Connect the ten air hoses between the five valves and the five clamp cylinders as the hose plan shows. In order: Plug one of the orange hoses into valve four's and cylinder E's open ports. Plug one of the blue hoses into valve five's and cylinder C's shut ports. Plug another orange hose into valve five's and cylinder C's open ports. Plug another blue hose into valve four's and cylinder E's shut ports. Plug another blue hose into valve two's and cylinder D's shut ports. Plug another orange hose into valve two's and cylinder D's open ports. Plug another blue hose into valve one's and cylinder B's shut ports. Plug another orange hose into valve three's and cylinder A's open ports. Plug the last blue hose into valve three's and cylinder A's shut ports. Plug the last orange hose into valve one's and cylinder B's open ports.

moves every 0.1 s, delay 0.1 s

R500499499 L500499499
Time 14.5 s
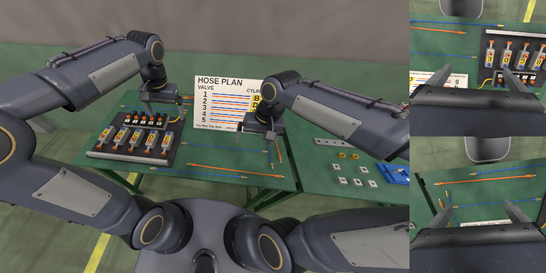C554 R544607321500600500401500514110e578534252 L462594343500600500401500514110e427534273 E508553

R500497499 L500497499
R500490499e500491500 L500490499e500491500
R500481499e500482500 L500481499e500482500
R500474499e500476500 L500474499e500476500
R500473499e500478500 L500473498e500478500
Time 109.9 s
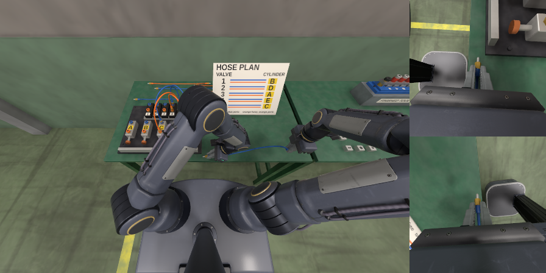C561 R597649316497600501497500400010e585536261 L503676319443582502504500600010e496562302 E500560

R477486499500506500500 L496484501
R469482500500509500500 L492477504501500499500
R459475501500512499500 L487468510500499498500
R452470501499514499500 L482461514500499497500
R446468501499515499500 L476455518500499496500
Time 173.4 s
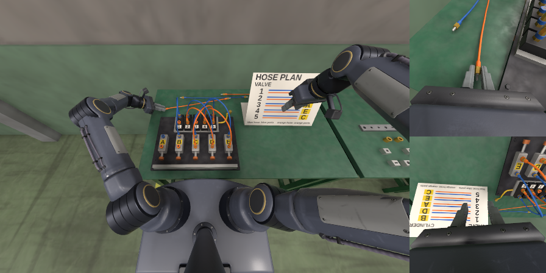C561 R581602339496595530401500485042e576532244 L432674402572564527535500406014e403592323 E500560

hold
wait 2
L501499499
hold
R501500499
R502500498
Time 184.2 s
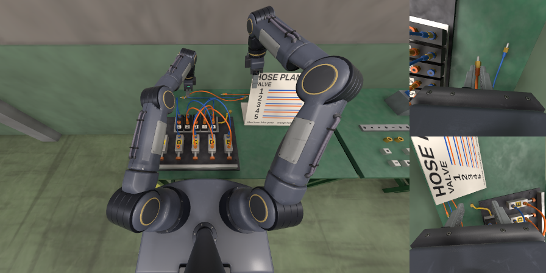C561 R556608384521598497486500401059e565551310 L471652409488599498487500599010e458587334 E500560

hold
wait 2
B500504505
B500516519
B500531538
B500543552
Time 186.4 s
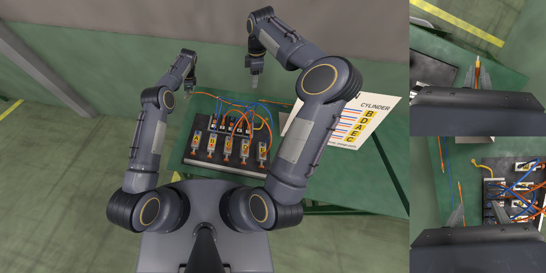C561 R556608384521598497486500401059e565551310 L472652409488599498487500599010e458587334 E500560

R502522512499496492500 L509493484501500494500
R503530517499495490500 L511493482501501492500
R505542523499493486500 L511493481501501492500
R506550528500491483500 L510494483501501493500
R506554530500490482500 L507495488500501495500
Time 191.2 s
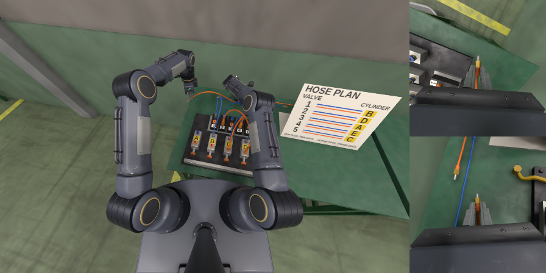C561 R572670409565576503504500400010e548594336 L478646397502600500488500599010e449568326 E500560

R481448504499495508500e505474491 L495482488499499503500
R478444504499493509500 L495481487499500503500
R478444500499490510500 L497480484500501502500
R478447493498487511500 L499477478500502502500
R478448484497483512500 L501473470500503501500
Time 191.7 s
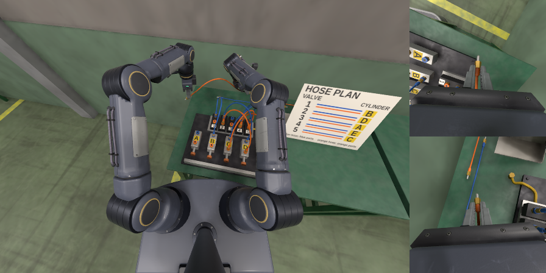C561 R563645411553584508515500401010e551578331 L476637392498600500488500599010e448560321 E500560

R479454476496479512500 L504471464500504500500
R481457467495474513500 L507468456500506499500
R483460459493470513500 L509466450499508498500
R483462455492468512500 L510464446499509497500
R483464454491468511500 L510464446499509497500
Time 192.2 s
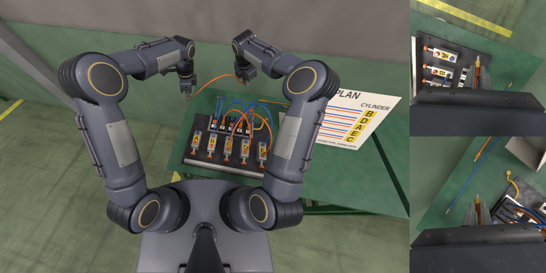C561 R552621398528594518554500416010e564555314 L478622372498600501497499600010e442545305 E500560

R482464453489467510500 L510463445499509497500
R483466453488468508500 L510464446499509497500
R484475457486471507500 L510471449499509496500
R485486462485475507500 L508480454498508494500
R488504471483481507500 L506496464498506490500
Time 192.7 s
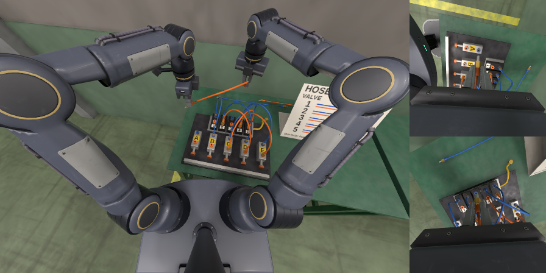C561 R544604375504600508591500458010e574545299 L483605346504600500513499599010e433534285 E500560

R490519477481486506500 L505512473497504486500
R493537485479492505500e503525530 L503531483496503482500
R494548491479496505500 L501545492495502479500
R496555495480499505500 L499553498495500478500
R497556496480499504500 L498557500495500477500
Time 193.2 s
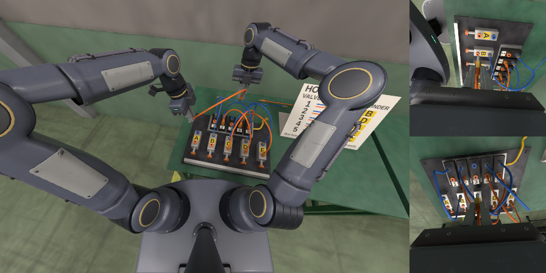C561 R539616365495597475598500479010e576553309 L486614334529595494521500598010e425533277 E500560

R497552496483500503500 L498554501496500479500
R497546497486500503500 L499548501497499483500
R498539497489500502500 L500542499498499487500
R500532498492500502500 L500534499499500490500
R500524499495500501500 L499525499499500493500
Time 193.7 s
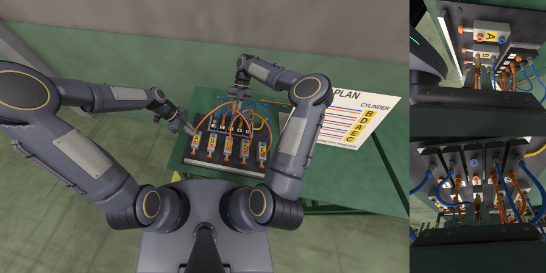C561 R538642363489585448598500480010e574572324 L485641334559580487520500598010e418542292 E500560

R500518499 L500518499
R500511499499500500500 L500512499500500498500
R500507498 L500507499
R500503499 L500503499
R500501499
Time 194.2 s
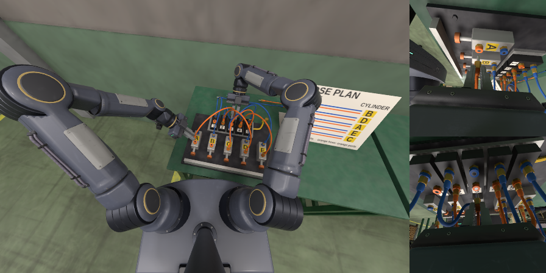C561 R538651363488581443598500480010e574578328 L485651334565575487520500598010e414549300 E500560

hold
hold
R500502499499501500500 L500501500499500496500
R499504499 L499504500498500493500
R499507500 L499507500498500491500
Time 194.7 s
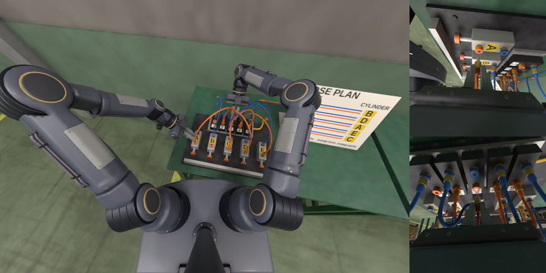C561 R538651363488581443598500479010e573579328 L485651334566574486521500598010e413550301 E500560

R499509500 L499509499499500492500
R500511499 L500510499499500495500
R500512498 L500511499
R500513498500500501500 L501513499
R500516498 L500515499
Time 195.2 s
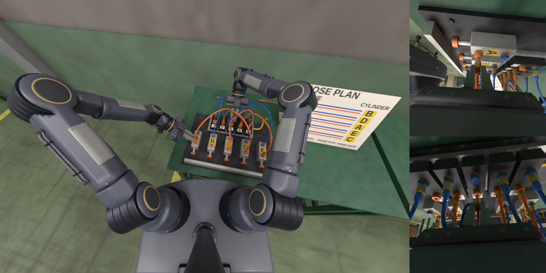C561 R537656364488581442598500479010e573581329 L485655334574566484521500598010e408558305 E500560

R500515499 L500514500
R500516499 L500515500
hold
hold
R500512498
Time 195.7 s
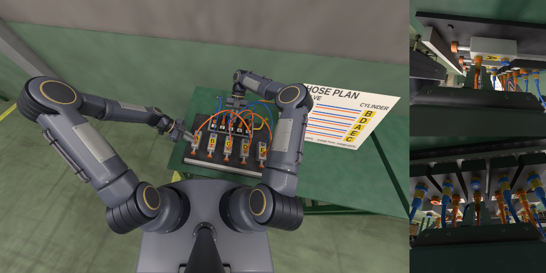C561 R538658365487580441598500479010e573585332 L485659335575564484521500598010e406561309 E500560

hold
R500511498502500500514 L501508499501499503514
R500507498 L501505499
R500502498 L501502499
R500499497 L501501499
R500494499
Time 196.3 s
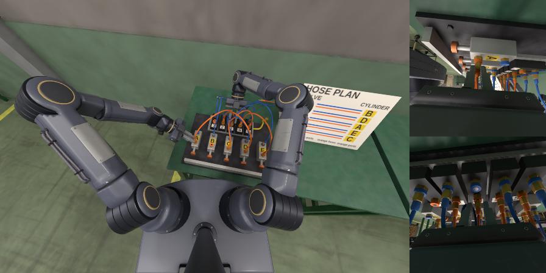C561 R537659364488580441598500479024e573584331 L485658334575565485520500598010e406560307 E500560

R501494500502500499500 L498496499501501503500
R501492503504500499500 L494493500501500504500e510487495
R502486506507500499500 L491487501501500507500e513479489
R502479508510500498500 L489481501502500510500e516474482
R503468510514500497500 L487472503503500514500
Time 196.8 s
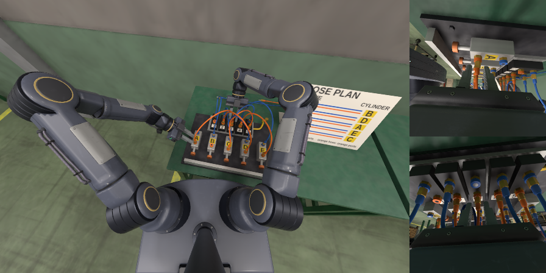C561 R538656365488583446598500479024e574580328 L483656335570569485520500598024e410555304 E500560

R503459509517500496500 L486466505504499517500
R502448508519500496500 L487460513504498520500
R502443505520500496500 L487458521504497522500
R501440504518500497500 L487457533504495523500
R501445501514499497500 L486460541503493523500
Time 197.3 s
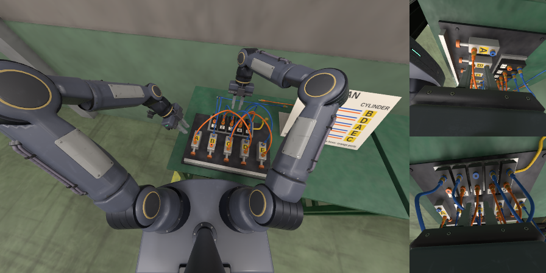C561 R539633370494596473598500479024e575560316 L476638341546589492518500598024e421539289 E500560

R500455501 L484464551502491523500
R499465500501500500500 L482467557502490523500
R498479499495500501500 L482470558501490523500
R498489498493499501500 L483471555501491522500
R498497498493499501500 L486475546500492519500
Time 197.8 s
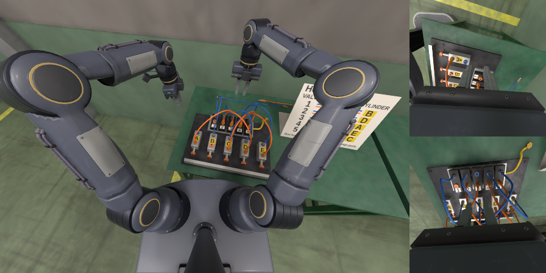C561 R539612371496598483598500480024e574552309 L467620366508600499502500600024e435540297 E500560

R499500498495500501500 L488480538500494515500
R500500498497500501500 L492486527500496511500
R500500499 L494492517500497507500
L497496508
hold
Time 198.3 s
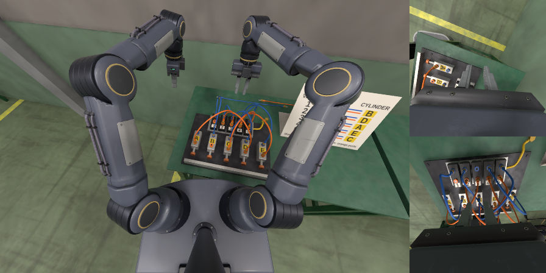C561 R538611370495597476598501481024e572555312 L462610384484599499492500600024e447548310 E500560

L499500499500500501500
hold
hold
hold
hold
B500496497
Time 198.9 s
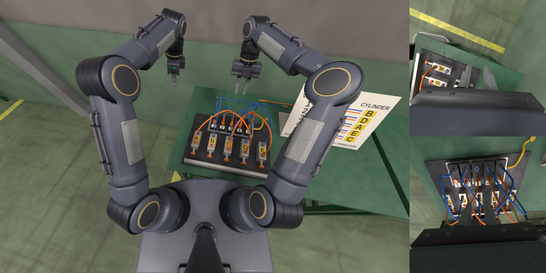C561 R538612370495597476598500481024e572555312 L462610385482598499491500600024e448549311 E500560

B499485488
B498469476
B497454464
B496445456
B495443454
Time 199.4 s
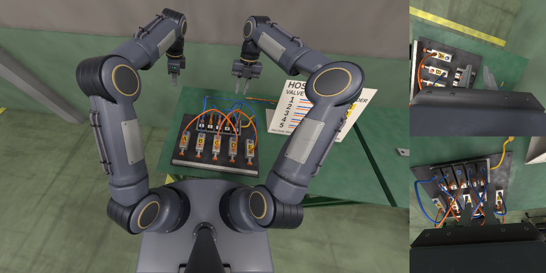C561 R539612370495597476598500481024e569555313 L462610385483598499491500600024e445549310 E500560

B495445456
B496453462
B498467473
B499484486
L494501499500500499500
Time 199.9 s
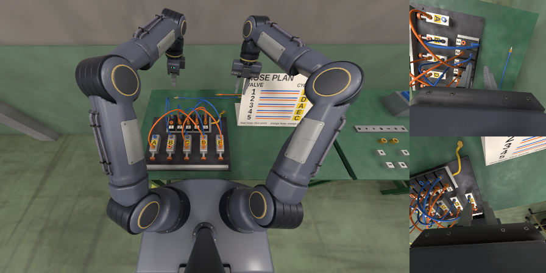C561 R538612370494597476598501481024e569555313 L461609385482598499491500600024e445549310 E500560

hold
hold
hold
hold
hold
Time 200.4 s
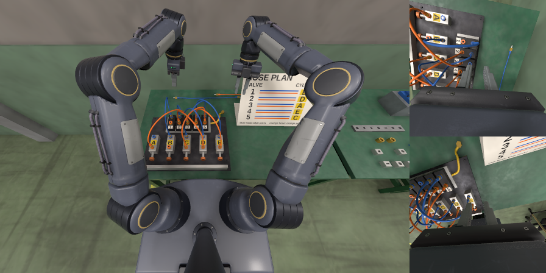C561 R538612370495597476598500481024e572555312 L462610385483598499492500600024e448549311 E500560

L499499499
hold
hold
R498503505500502500500 L500505505500502502500
R495508512501505499538 L500511511500505505518
R492512517501508499500 L499521519500509509500
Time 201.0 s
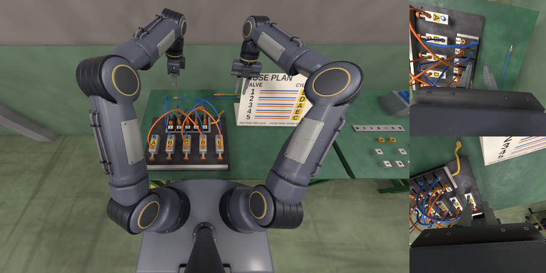C561 R538612371494597476598501480024e572555313 L462610386482598499492500600024e448550312 E500560

R489513518501509500500 L498529524500512512500
R489514517501509500500 L497539530501517516500
R489513515501509500500 L496546536503520519500
R492509510501506500500 L495550540505522521500
R495505505501504500500 L495553543507524522500
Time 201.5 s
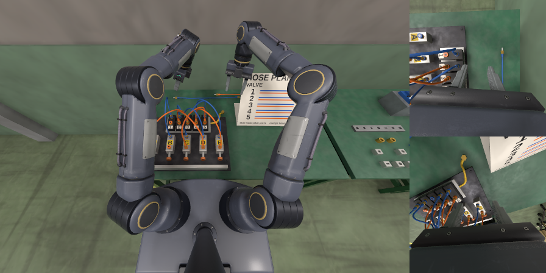C561 R533619380492597478594500465062e567562320 L461627399460591506517500599042e459563322 E500560

R498502502 L495551541508523520500
L495550539509521518500
L494546534509518515500
L493543528508514511500
R500499498 L493535520506510507500
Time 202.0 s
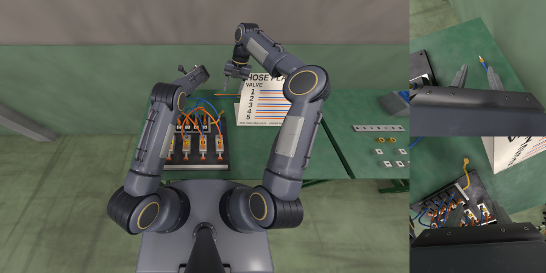C561 R532620382491597479593500462062e566563321 L458653420440571536552501586042e470582330 E500560

L493525512504506504500
L495516506
L496510503
L497504501
hold
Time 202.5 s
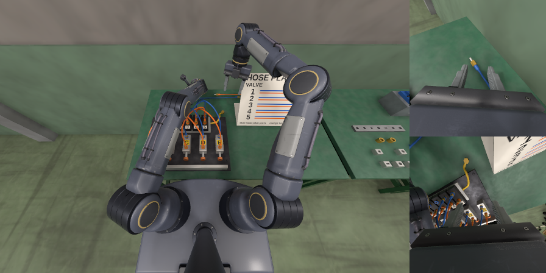C561 R532620382491597479593500462062e566563321 L456666427438564546560500580042e472593333 E500560

hold
L497502500
L493506502
L488512505500501500500
L486516507
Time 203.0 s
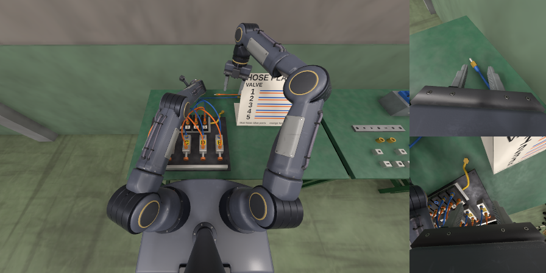C561 R532620382491597479593500462062e566563321 L453669428439564546560500580042e471595333 E500560

L488517506
L492515503
L495510501
L497506500
hold
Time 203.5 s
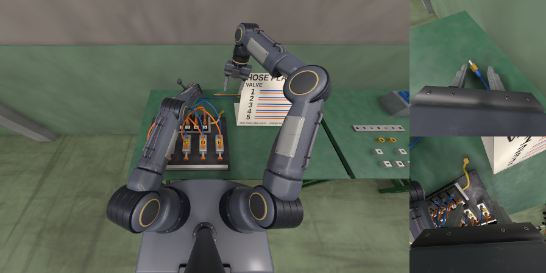C561 R532620382491597479593500462062e566563321 L449676431439564546560500580042e468603335 E500560

hold
hold
L500499499500501500460
L500499499500501500460
L500499498500500500460
L500499498500500500460
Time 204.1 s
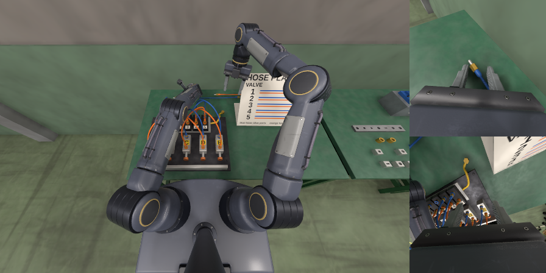C561 R532620382491597479593500462062e566563321 L449677431439564547561500579032e468603335 E500560

hold
hold
hold
hold
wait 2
R500498502503501498500 L499496498
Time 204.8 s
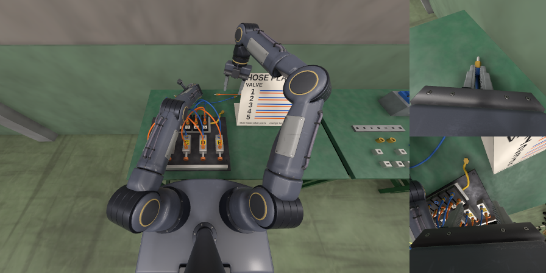C561 R532620382491597479593500462062e566563321 L449677431439564547561500579010e468603335 E500560

R500497506507503497500 L499490498
R500496512513506494500 L498479498501499500500
R500497517518508491500 L497470497501497500500
R497501524522510488500 L494463493500494499500
R494507529524512487500 L492460489498492497500
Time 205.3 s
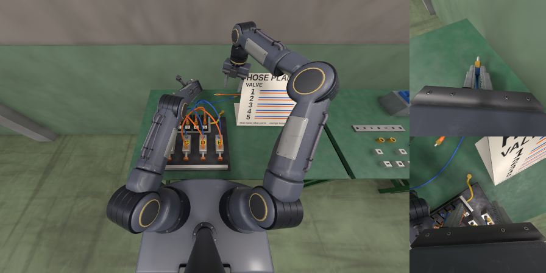C561 R532620388500600499589499454062e565558317 L448668430438564545559500581010e468597334 E500560

R489516533524512485500 L489461484495487493500
R484524535522512485500 L487467479493483488500
R478535535519511486500 L485478474492479482500
R475542535517511487500 L484485470492475477500
R476546533515509488500 L484491467492473473500
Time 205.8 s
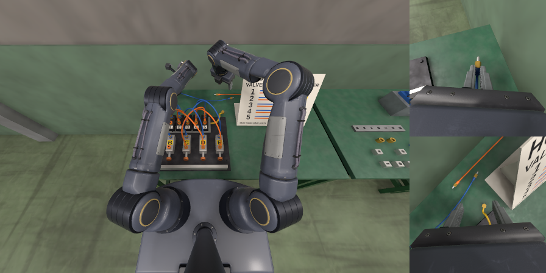C561 R525632406528590533577499436062e551559320 L443652421444580521534499594010e461586333 E500560

R479545530512508489500 L484494465494473471500
R486541525509506491500 L485496465497474471500
R491535519507505493500 L487495467499475473500
R497527513505503496500 L489495471501477476500
R501519508503501498500 L492496477503481480500
